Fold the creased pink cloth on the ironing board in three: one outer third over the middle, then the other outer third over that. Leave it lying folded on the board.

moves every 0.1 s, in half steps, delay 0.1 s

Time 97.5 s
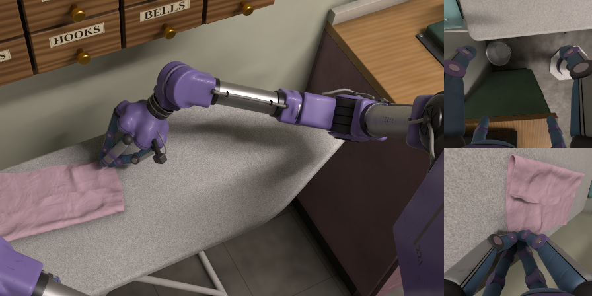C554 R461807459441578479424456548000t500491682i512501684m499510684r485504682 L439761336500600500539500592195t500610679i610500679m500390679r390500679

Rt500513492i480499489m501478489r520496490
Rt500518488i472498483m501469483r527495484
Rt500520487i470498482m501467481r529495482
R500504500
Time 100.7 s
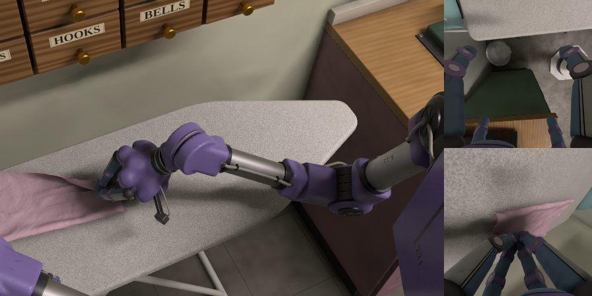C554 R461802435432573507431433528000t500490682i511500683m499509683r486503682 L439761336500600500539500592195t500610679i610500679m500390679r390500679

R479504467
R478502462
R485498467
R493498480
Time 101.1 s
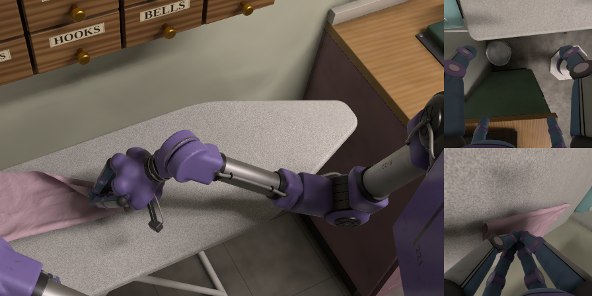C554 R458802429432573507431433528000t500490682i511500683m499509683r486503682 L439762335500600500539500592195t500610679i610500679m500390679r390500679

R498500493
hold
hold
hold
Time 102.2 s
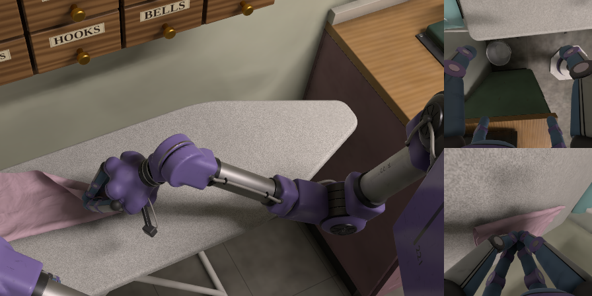C554 R455800427432573507431433528000t500490682i511500683m499509683r486503682 L439761335500600500539500592195t500610679i610500679m500390679r390500679

R585502503t500514492i481500490m501481490r518497490
R583502526t500516491i479500489m501478489r520497489
R537510544500500500500t500517490i477500487m501476487r522497487
R486518549t500518489i475500485m501473485r525497485
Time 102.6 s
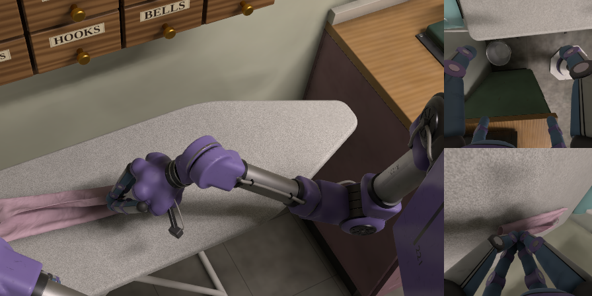C554 R471800428432573507431433528000t500490682i510500683m499509683r486503682 L439761336500600500539500592195t500610679i610500679m500390679r390500679

R474516535t500517490i477500487m501476487r522497487
Rt500515492i480500489m501478489r520497489
Rt500514492i482500490m501481490r518497490
Rt500513493i483500491m501482491r517497491
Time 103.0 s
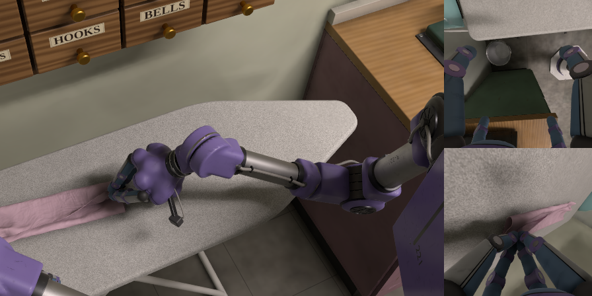C554 R469803435432573507431433528000t500490682i510500683m499509683r486503682 L439761335500600500539500592195t500610679i610500679m500390679r390500679

Rt500514493
hold
Rt500513493i484501491m501484492r516498491
R500500500496500499500t500500497i497501496m501497498r503498495
R499498502492500497500t500474501i523500499m501525501r479498500
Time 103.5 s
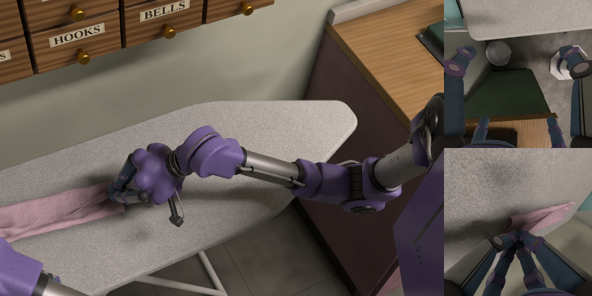C554 R469803435432573507431433528000t500489682i511500683m499508683r486502682 L439761335500600500539500592195t500610679i610500679m500390679r390500679

R500498503491500496500t500460498i538501498m501543498r464498499
R500498503491500496500t500466498i536501498m501543498r464499499
R499498502490500497500t500482497i527500497m501527497r476500498
R499500502490500497500t500486499m500514497
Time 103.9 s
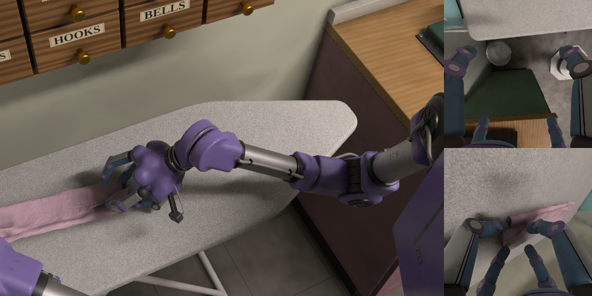C554 R469802435434575503430437532064t500457680i541500681m500540682r457500680 L439761336500600500539500592195t500610679i610500679m500390679r390500679

R499502502491500496500t500487500i507500499
R499502502491500496500t500487501
R499500502488500496500t500489501
R500496503486498495500t500490502
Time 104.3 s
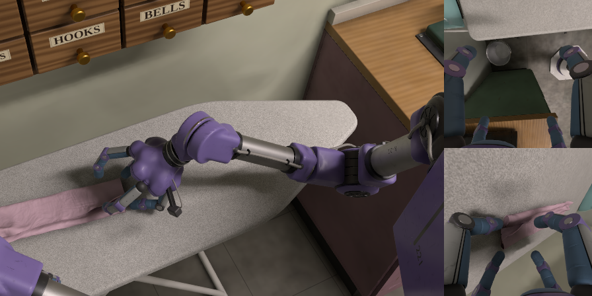C554 R469802435436576497428441537086t500448677i555500679m500554679r446500679 L439761335500600500539500592195t500610679i610500679m500390679r390500679

R500488503485498494500t500491502
R503482502485500494500
R508474503486500495500t500501500
R514468505486500495500t500506500
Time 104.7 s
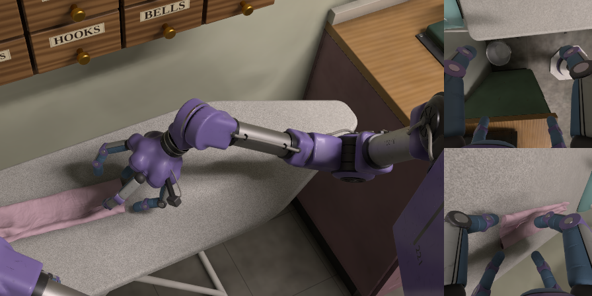C554 R469800435439578489426448543097t500438679i555500679m500554679r445500679 L439761336500600500539500592195t500610679i610500679m500390679r390500679

R521464505486502495500t500507500
R530462502486504495500
R542468496490508497500
R554478495496512499500
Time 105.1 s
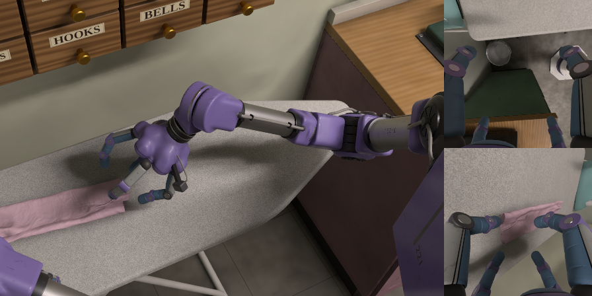C554 R474792436441579482425455549091t500444679i555500679m500554679r445500679 L439762336500600500539500592195t500610679i610500679m500390679r390500679

R560482492500514500500
R563480492500516500500
R566480491498516499500
R563480492500516497500
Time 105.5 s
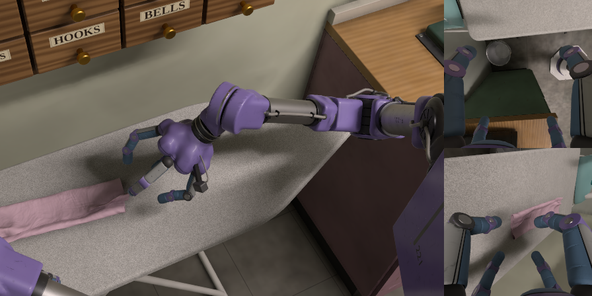C554 R486787434439578487431456558090t500445679i555500679m500554679r445500679 L439761336500600500539500592195t500610679i610500679m500390679r390500679

R539488494501510498500
R513496499
hold
hold
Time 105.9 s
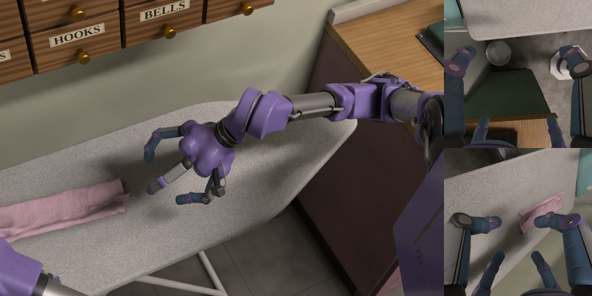C554 R495785433439579493436456563090t500445679i555500679m500554679r445500679 L439761335500600500539500592195t500610679i610500679m500390679r390500679

hold
R500500500
hold
hold
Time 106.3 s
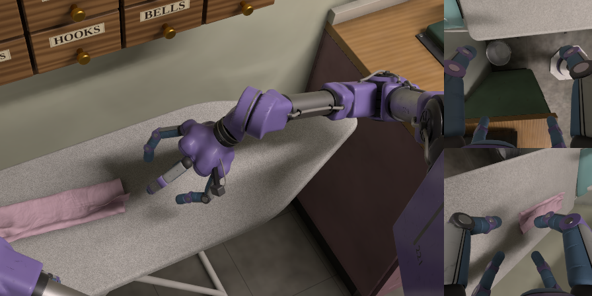C554 R495785433439579492436456563090t500445679i555500679m500554679r445500679 L439761336500600500539500592195t500610679i610500679m500390679r390500679

hold
hold
hold
hold
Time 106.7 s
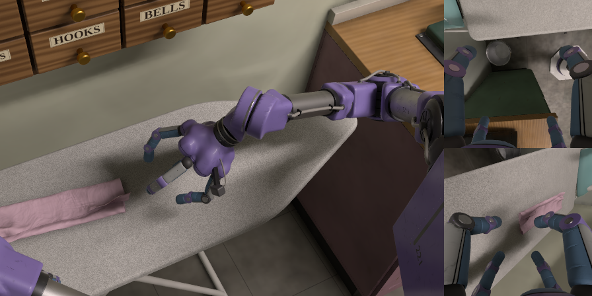C554 R495785433439579492435456563090t500445679i555500679m500554679r445500679 L439761336500600500539500592195t500610679i610500679m500390679r390500679

done
